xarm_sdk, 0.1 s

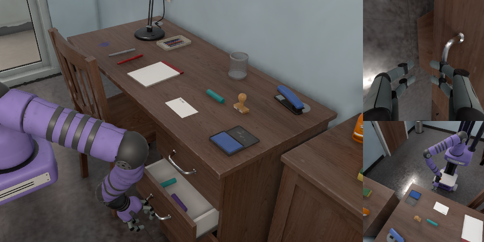R 421 -87 36, 51 0 -86, 86 0 51, 32, tips 18 -27 147, 18 21 145, -18 22 146, -18 -26 147. Camera 0 -923 1159, 47 66 -58, 82 -57 1
arm.set_servo_cartesian([420.6, -87.0, 35.6, 149.7, 0.1, 90.0])
arm.set_gripper_position(213)
arm.move_thumb(18.5, -26.6, 146.7)
arm.move_index(18.4, 20.9, 145.4)
arm.move_middle(-18.4, 21.9, 145.8)
arm.move_ring(-18.4, -26.1, 147.0)

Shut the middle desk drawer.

arm.set_servo_cartesian([468.1, -87.3, 34.3, 150.0, 0.2, 90.1])
arm.set_gripper_position(306)
arm.move_thumb(18.5, -26.3, 146.5)
arm.move_index(18.4, 34.2, 148.1)
arm.move_middle(-18.4, 33.9, 147.8)
